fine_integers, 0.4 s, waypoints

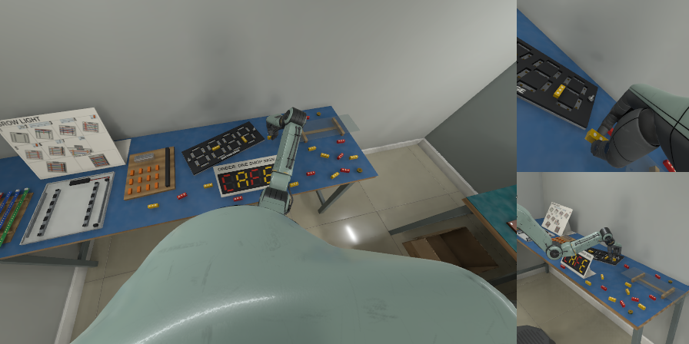R 701 -259 102, 6 1 -100, 99 15 6, 1, tips 21 43 148, 21 72 150, 8 53 80, -13 50 71. Base. Camera 95 -18 799, 50 -14 -86, -26 -96 0
70147,-25891,10161,20229,23514,685,91,2068,4288,14850,2116,7235,14982,835,5342,8015,-1341,4979,7124,0,0,0

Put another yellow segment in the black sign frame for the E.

75325,-17330,8435,19180,24276,848,19,2147,4703,14740,2209,6878,14884,832,5343,8004,-1339,4982,7115,-1,1,0
